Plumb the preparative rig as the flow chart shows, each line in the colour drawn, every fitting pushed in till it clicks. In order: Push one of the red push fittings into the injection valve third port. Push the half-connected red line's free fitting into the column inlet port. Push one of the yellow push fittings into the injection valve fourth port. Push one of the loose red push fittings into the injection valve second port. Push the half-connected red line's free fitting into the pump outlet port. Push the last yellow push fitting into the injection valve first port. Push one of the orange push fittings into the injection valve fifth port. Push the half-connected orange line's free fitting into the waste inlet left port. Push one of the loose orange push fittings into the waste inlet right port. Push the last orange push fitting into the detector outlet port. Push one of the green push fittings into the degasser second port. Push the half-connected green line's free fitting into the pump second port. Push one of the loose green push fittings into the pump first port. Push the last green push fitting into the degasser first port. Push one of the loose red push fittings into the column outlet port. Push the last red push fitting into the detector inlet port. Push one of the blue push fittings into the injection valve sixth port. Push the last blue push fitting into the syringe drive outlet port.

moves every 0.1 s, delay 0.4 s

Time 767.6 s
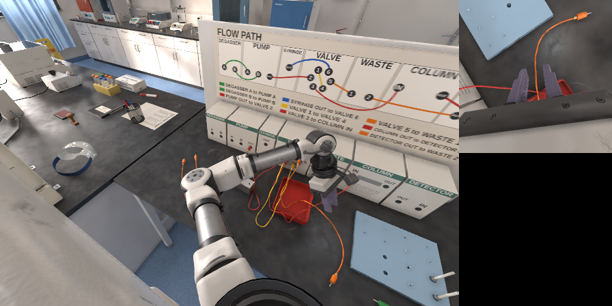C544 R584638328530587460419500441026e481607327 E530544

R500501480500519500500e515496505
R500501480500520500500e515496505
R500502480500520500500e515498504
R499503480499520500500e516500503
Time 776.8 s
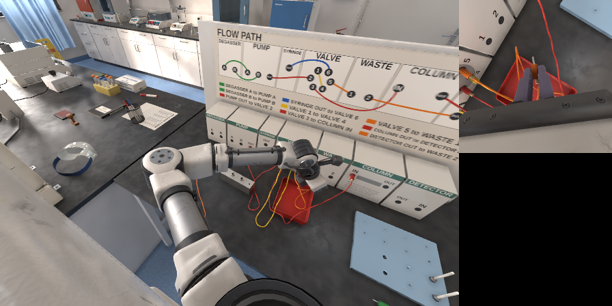C544 R579641352547587517534500406011e463584323 E530544

R508506515500481500500
R509506515500481500500e519502509
R509507514500480500500
R509507514501480500500
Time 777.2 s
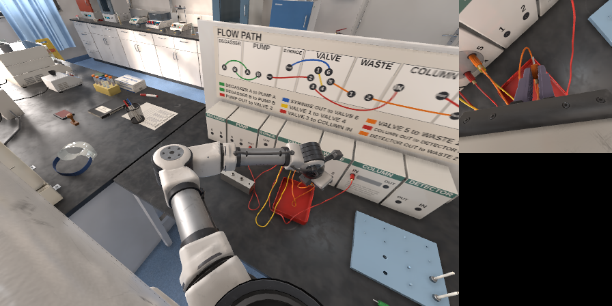C544 R581642359541587529559500419011e468585326 E530544

R509509514501481500500
R509512515500486500500
R509516516500492500500
R507516513500496500500e513506503
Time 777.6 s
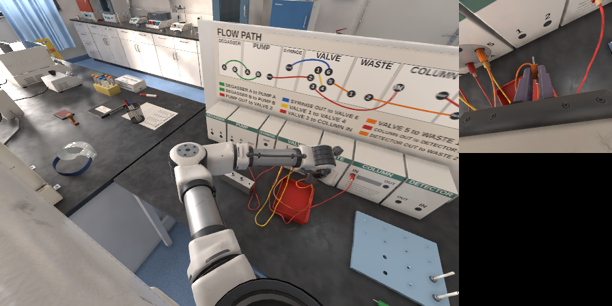C544 R584645365531587539579500439011e477586330 E530544

R506514509
R503508505
hold
hold
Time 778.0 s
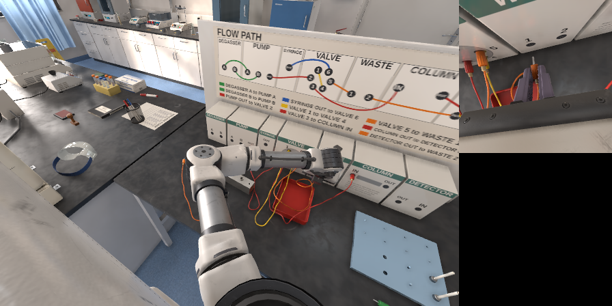C544 R588651371525587543587500451011e484590332 E530544

hold
R502499503
R504499506
R505500508
R504501507
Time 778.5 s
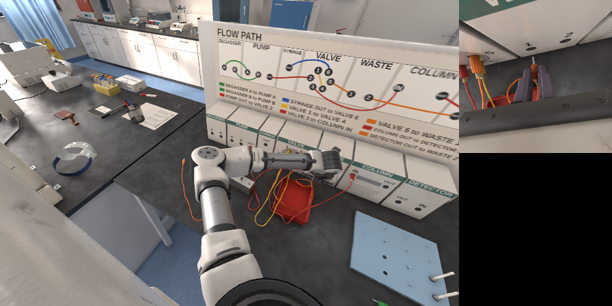C544 R589653372525587544587500451011e485591332 E530544

R504500506
R503500507
R504499507
R505499508
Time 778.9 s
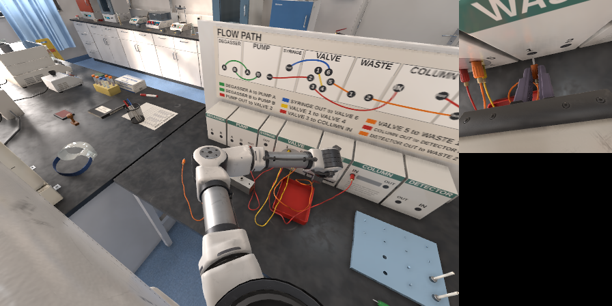C544 R590653375525587543587500451011e487591333 E530544

R505500509
R506500510
hold
hold
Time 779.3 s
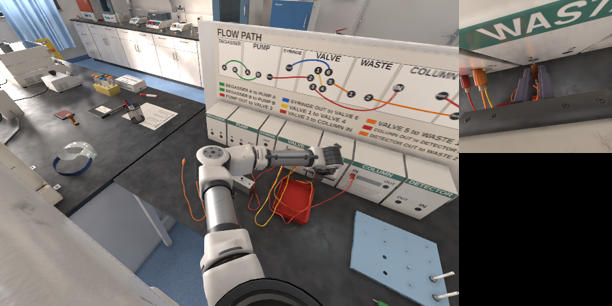C544 R591653377524587543587500451011e489591333 E530544

R502500503
R500500500e497497500
hold
hold
